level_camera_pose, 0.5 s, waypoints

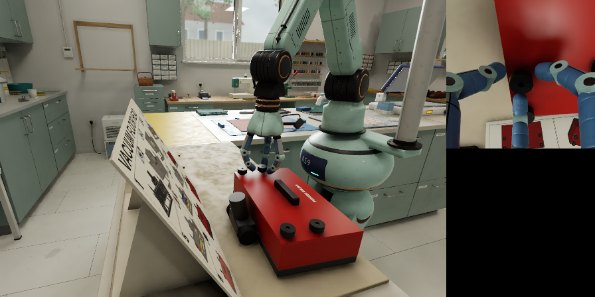R 111 248 581, 0 100 0, -37 0 -93, 36, tips 0 -26 147, 22 13 146, -23 13 147. Base. Camera 353, 1 33 94, 100 -2 0
R528562395500600500463500407036t500500500i500500500m500500500 B500500500

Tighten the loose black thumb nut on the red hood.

R528562395500600500566500425036i500501500m499500500
